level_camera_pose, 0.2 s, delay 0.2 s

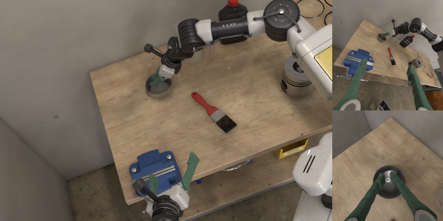R -229 1211 881, -50 86 11, 22 0 98, 15. L -132 987 412, 4 53 85, 88 -43 23, 124. Camera 1279, -13 85 52, 99 15 0
R443803470450586511522500598015 L467747353504553585588457523124

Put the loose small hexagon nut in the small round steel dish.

R443812471450586511522500598000
